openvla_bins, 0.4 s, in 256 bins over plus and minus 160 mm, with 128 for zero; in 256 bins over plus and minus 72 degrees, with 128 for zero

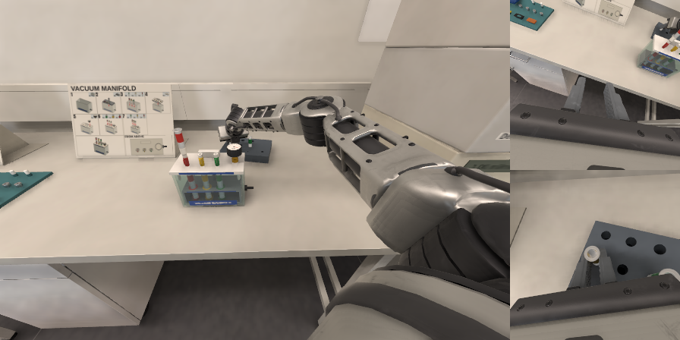R -108 -131 753, -25 16 96, 94 -20 28, 14. L -401 86 109, -14 4 99, 98 -10 14, 32. Base. Head -35 36. Camera 393, 0 -81 -59

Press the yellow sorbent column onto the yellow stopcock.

128 100 102 128 128 128 0 128 128 128 128 128 128 74 128 128 128 128 128
